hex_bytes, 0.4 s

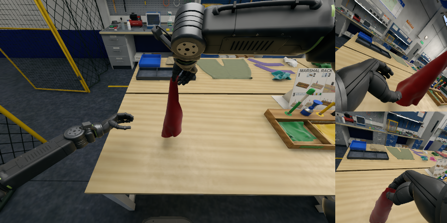R 24 227 389, -38 91 16, 60 11 79, 0, tips 13 38 102, 17 46 105, 3 47 104, -10 42 102, -23 44 92. L -171 429 359, 98 21 0, 0 0 -100, 44, tips 12 -11 104, 17 -67 105, 3 -67 105, -11 -68 102, -23 -69 91. Base. Head 0 45. Camera 637, 0 71 71, 100 0 0

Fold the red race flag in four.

81B8068097026F8A25FFF80080080080080080080080080080080080080080080080080080080080080074F800800800800800800800800800800800800800800800800800800800800
